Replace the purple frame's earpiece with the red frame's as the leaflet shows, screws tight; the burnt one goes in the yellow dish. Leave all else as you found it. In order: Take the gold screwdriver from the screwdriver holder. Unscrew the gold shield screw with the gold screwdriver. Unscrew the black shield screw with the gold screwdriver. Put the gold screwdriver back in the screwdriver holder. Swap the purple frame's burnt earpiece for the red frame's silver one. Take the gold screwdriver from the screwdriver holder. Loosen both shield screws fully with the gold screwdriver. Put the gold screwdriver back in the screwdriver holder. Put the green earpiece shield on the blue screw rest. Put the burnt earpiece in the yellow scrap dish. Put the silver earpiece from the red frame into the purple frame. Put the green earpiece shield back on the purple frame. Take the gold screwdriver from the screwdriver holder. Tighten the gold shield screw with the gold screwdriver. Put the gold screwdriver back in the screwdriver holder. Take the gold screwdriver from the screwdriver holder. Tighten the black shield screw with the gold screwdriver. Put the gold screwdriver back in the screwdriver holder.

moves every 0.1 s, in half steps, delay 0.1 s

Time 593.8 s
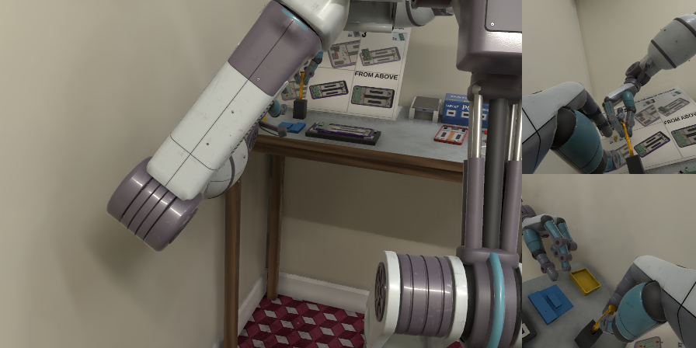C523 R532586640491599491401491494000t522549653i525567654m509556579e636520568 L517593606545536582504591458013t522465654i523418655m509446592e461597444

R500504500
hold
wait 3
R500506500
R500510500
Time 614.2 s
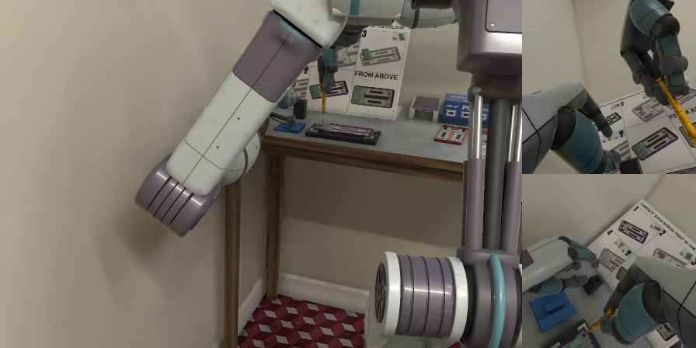C523 R546584609501600507480494598000t522548652i524572654m509556578e664511566 L524594630545536582504591458013t522465654i523418655m509446592e466604468

R500506500499468502500
R502506501499468502500
R502506501499468502500
R502506501500468500500
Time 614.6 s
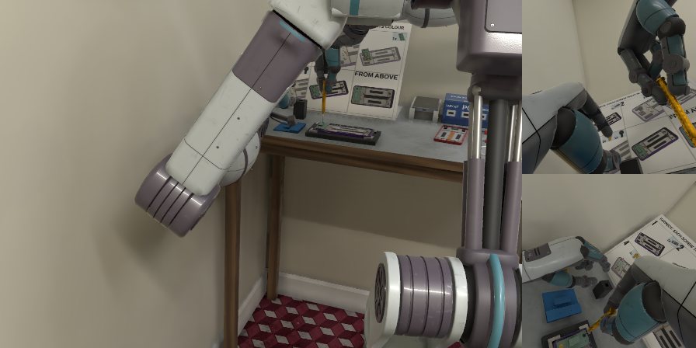C523 R546584609499600506458494590000t522548652i524572654m509556578e670510565 L524594630545536582504591458013t522465654i523418655m509446592e466604468

R502506501500468500500
R500508500499470502500
R500508500499474502500
R502508501497480500500
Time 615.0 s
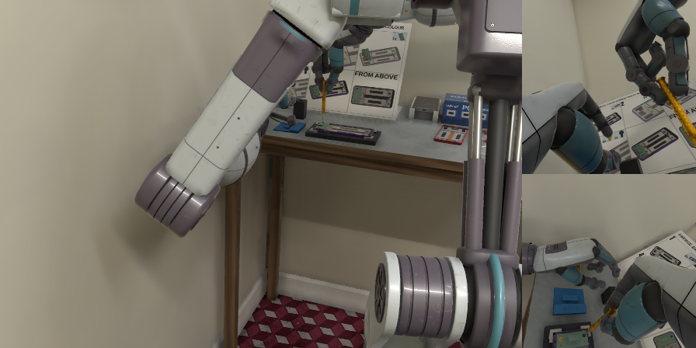C523 R546584609498600506438493579000t522548652i524572654m509556578e674508564 L524594630545536582504591458013t522465654i523418655m509446592e466604468

R502508501497486500500
R502508501499492502500
hold
hold
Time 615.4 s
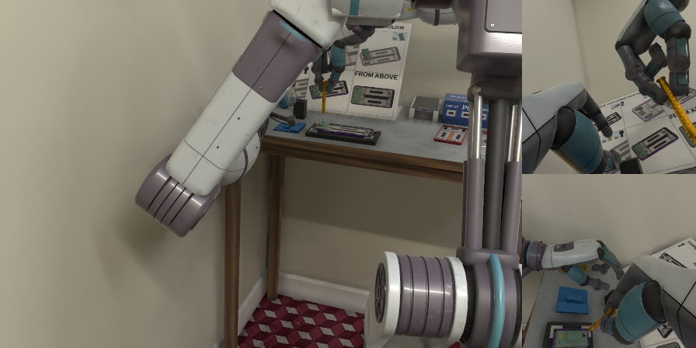C523 R546584609497600506432494573000t522548652i524572654m509556578e676506563 L524594630545536582504591458013t522465654i523418655m509446592e466604468

hold
R500504500
R501502498
R500500500
R500498500
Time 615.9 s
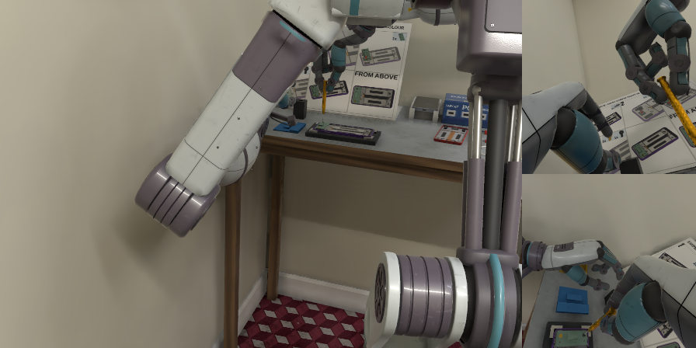C523 R546584609497600506432494573000t522548652i524572654m509556578e677506563 L524594630545536582504591458013t522465654i523418655m509446592e466604468

R500498500
R500496500
hold
hold
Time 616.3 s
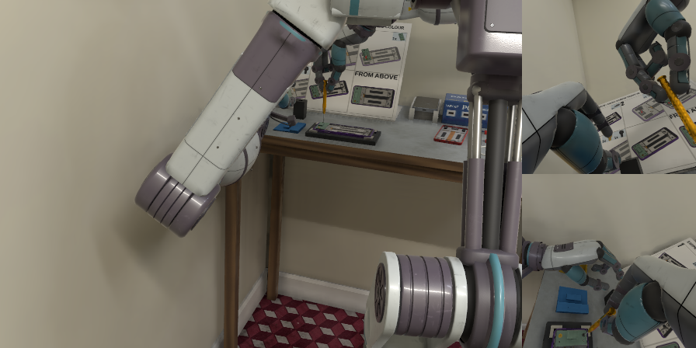C523 R546583609497600505432494573000t522548652i524572654m509556578e677506563 L524594630545536582504591458013t522465654i523418655m509446592e466604468

hold
R500498500
R500494500500502500500
R500494500500510500500
R498498499500518500500
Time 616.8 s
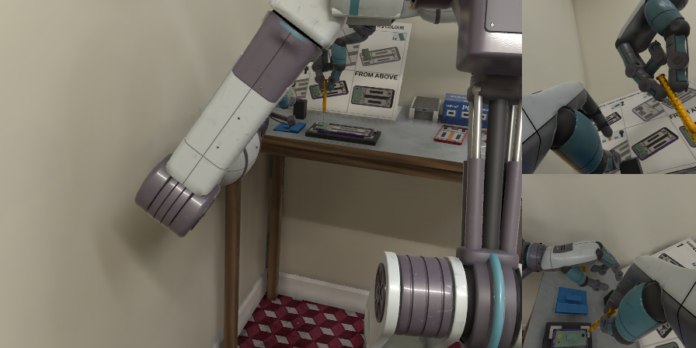C523 R546583609497600505432494573000t522548652i524572654m509556578e677506563 L524594630545536582504591458013t522465654i523418655m509446592e466604468

R498498499500528500500t502515495i503482493
R498498499501540498500
R499498502501552498500
R497498500500562497500 L500500500
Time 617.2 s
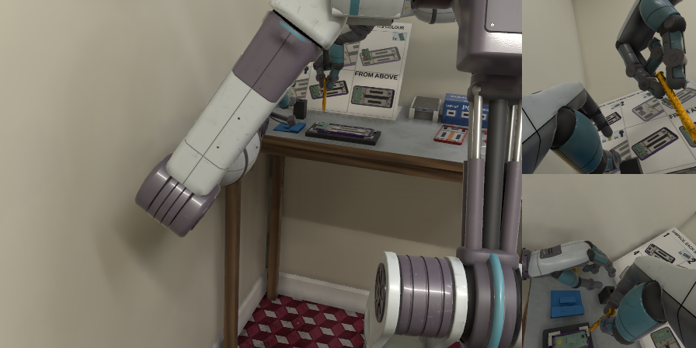C523 R546582609498600506449494586000t522548653i524571654m509556578e674508564 L524594630545536582504591458013t522465654i523418655m509446592e466604468

R498500499500572497500
R498500499501582498500
R498500499501586498500
R497500498501586496500
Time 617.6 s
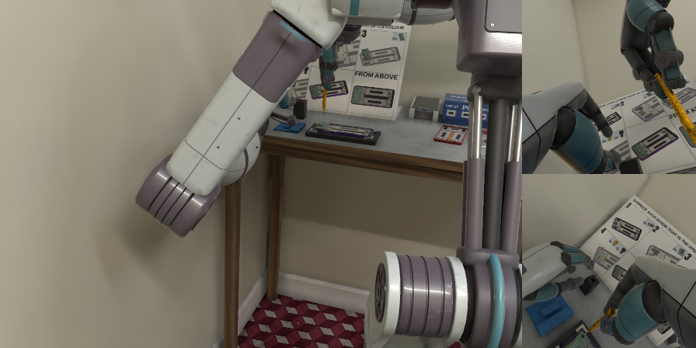C523 R546582609500600505498495600000t522548653i524571654m509556578e661511567 L524594630544536582504591458013t522465654i523418655m509446592e466604468

R497502498501586496500e395514510
R496500499501586496500
R497500500499586494500
R498502499498588496500e403484498
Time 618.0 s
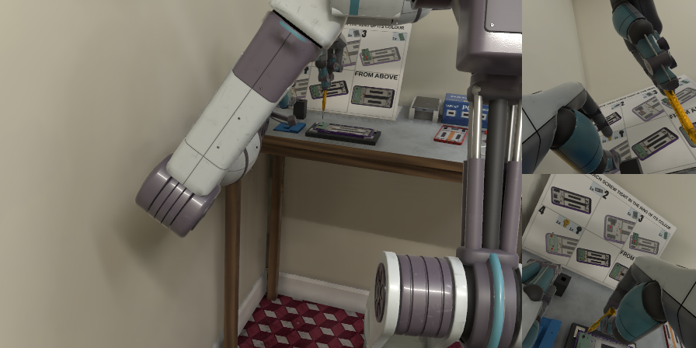C523 R546581608503600504558495581000t522548653i524571654m509556578e641516569 L524594630544536582504591458013t522465654i523418655m509446592e466604468

R497502500500588497500e405432500
R498496503501586496500e407418496
R499500502498586496500e415440492
R500494503498586499500e428454488
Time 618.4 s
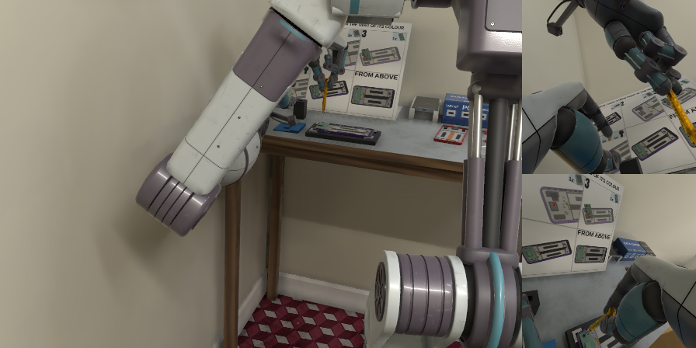C523 R545582608505600500595495530000t522548653i524571654m509556578e622507569 L524594630544536582504591458013t522465654i523418655m509446592e466604468

R500496503498586499500e440472488
R500496503498586499500e449486489
R499502502498586499500e464504492
R499496504498586499500
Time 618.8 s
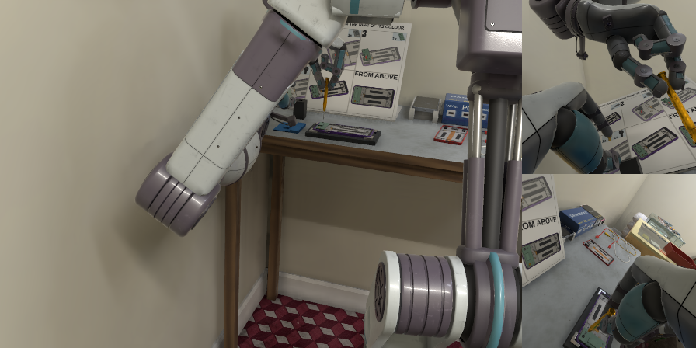C523 R545582608505600497594494467000t521548653i524571654m509556578e609501566 L524594630544536582504591458013t522465654i523418655m509446592e466604468

R502500504497586500500
R502500504499588502500
R503502502499588502500e543546508
R503502502499586502500
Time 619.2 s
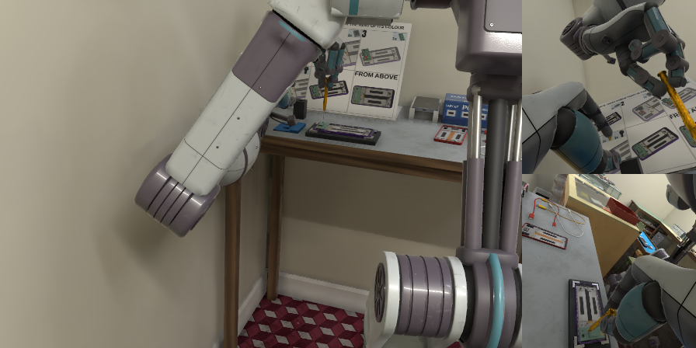C523 R545582609502600495556494417000t521548653i524571654m509556578e609507566 L524594630545536582504591458013t522465654i523418655m509446592e466604468

R503502502499586502500
R503498502499586502500
R503500502498588503500
R503498502499588504500
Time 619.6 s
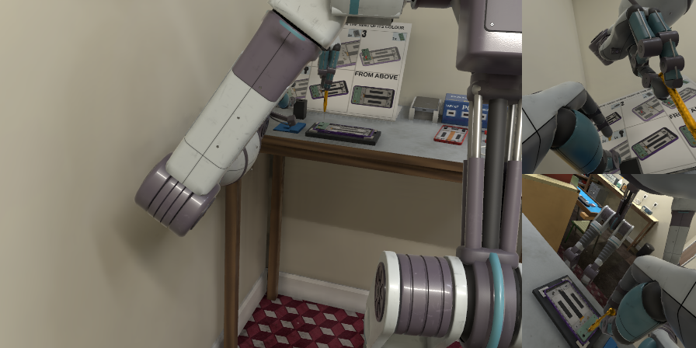C523 R545582609500600494496494400000t521548653i524571654m509556578e624513568 L524594630545536582504591458013t522465654i523418655m509446592e466603468

R503498502499588504500
R502498501499586504500
R503498500499586504500
R506498499499586504500
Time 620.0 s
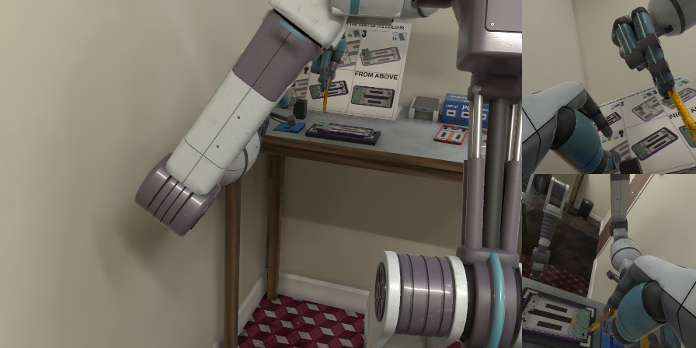C523 R545582609497600496437495423000t521548653i524571654m509556578e647514569 L524594630545536582503591458013t522465654i523418655m509446592e466603468

R506498499501578506500
R503498500501568506500
R501498498500558503500
R502498501500548503500
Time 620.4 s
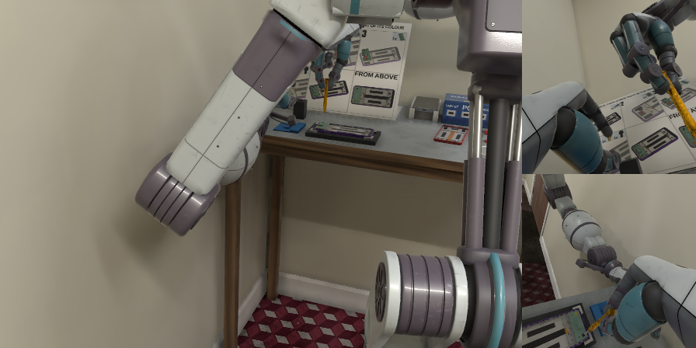C523 R546582609495600499403495474000t521548653i524571654m509556578e669507565 L524594630545536582503591458013t522465654i523418655m509446592e466603468

R502500501502534504500e527458492
R503500500502524504500
R502500501500510503500
R500504500500498500500
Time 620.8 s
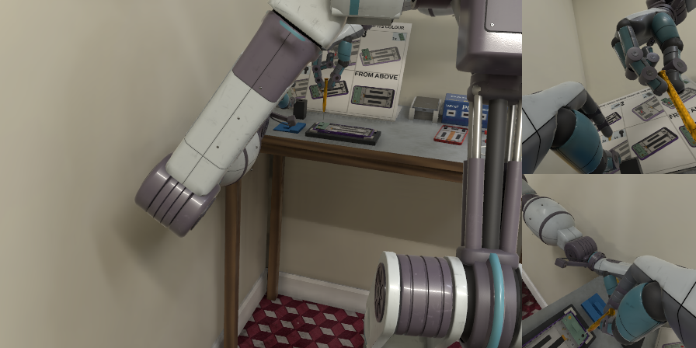C523 R546582609494600501400494497000t521548653i524571654m509556578e673500564 L524594630545536582504591458013t522465654i523418655m509446592e466604468

R499508502500492500500
R497504500502490501500
R500504500500490500500
R501502498500492500500t504516495i503484494
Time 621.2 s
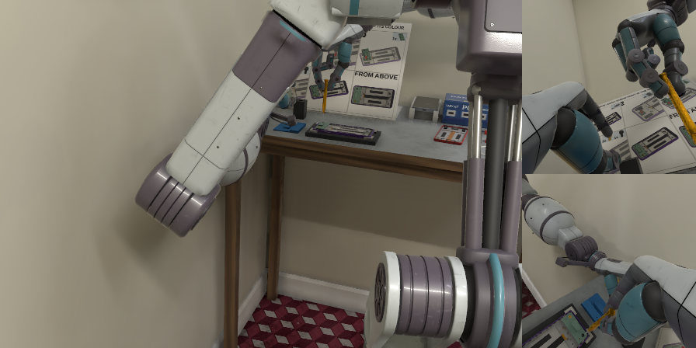C523 R545583609493600501400493493000t521548653i524571654m509556578e672502564 L524594630545536582504591458013t522465654i523418655m509446592e466604468

R500502500
R500500500500498500500
hold
hold
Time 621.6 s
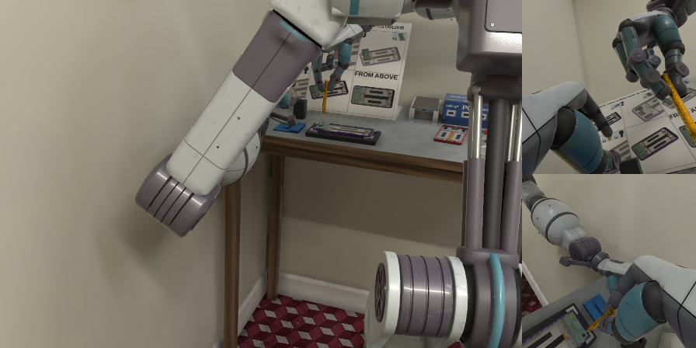C523 R546583609493600501401493489000t522548653i525571654m509556578e672504565 L524594630545536582504591458013t522465654i523418655m509446592e466604468

R500500500501498498500
R500498500501496498500
R499498502501494498500
R499498502501494498500
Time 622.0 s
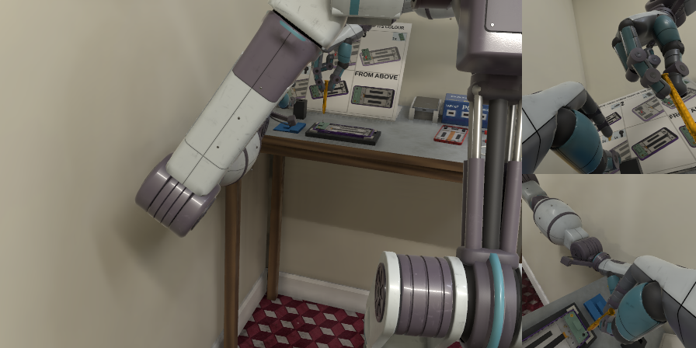C523 R546583609494600501401494486000t522548653i525571654m509556578e671504565 L524594630545536582504591458013t522465654i523418655m509446592e466604468

R500500500502496497500
R500502500502496497500
hold
R497500500
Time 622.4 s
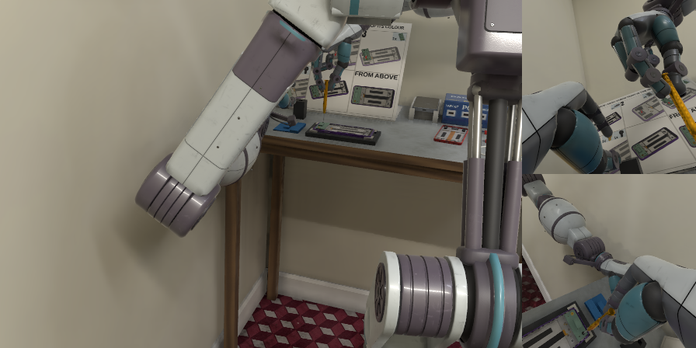C523 R546583609496600503402496483000t522548653i525571654m509556578e670504565 L524594630545536582504591458013t522465654i523418655m509446592e466604468

hold
hold
R500500500500498500500
R500500500500496500500
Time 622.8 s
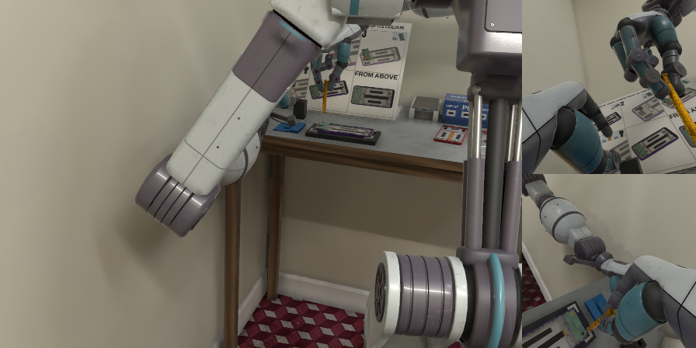C523 R545583609496600503402496483000t522548653i525571654m509556578e669504565 L524594630545536582504591458013t522465654i523418655m509446592e466604468

R500502500500494500500
R498504499500494500500
R498504499500496500500
R500504500500496500500
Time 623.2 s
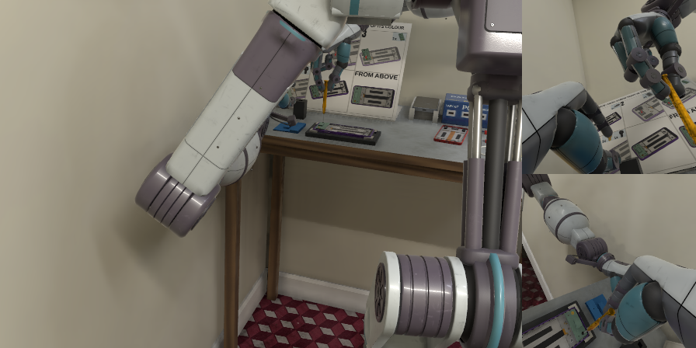C523 R545583609496600502402496479000t522548653i525571654m509556578e669505565 L524594630545536582504591458013t522465654i523418655m509446592e466604468

R500504500
hold
hold
hold
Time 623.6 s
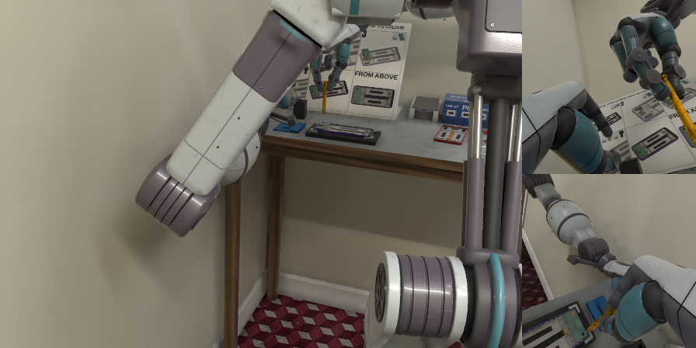C523 R545584609496600502403496477000t522548653i525571654m509556578e668506565 L524594630545536582504591458013t522465654i523418655m509446592e466604468

R502504501500494500500
R500502500500488500500
R500504500500484500500
R500504500500478500500
